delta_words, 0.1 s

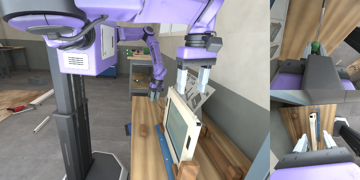R 180 134 379, 7 100 0, -99 7 -14, 55. L 161 409 870, -9 100 -2, -94 -9 -32, 27. Base. Camera 496, 2 37 93, 100 -5 0

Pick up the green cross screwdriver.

R left 1 up 26 away 74 ccw 10 tipright 6 L right 5 up 33 near 4 tipnear 1 ccw 11 tipleft 7 close 10 B500500500
